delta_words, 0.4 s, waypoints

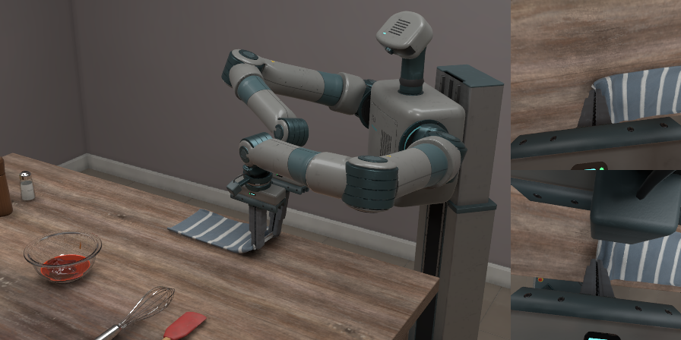R 47 854 1630, -15 98 -11, -84 -7 54, 3. L 3 854 1562, 0 99 12, -84 -7 53, 3. Camera 888, 0 39 92, 100 0 0

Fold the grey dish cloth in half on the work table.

R left 5 up 10 away 3 tipaway 0 close 3 L left 5 up 10 away 3 tipaway 0 open 1
